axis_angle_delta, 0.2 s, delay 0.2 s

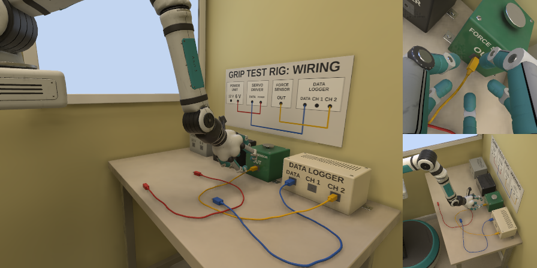R 657 -193 86, 80 5 -59, -14 -95 -26, 50, tips 0 -33 147, 31 -10 147, 19 27 147, -20 27 147, -31 -10 147. Camera 100 -670 315, 61 77 -20, 79 -62 1

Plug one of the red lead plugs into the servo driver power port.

position: -4.1 4.6 0.7; rotation: 0.00 -0.04 1.00 28.2; gripper: 5.0; thumb: 0.0 0.0 0.0; index: 0.0 0.0 0.0; middle: -0.1 0.0 0.0; ring: 0.0 0.0 0.0; little: 0.0 0.0 0.0
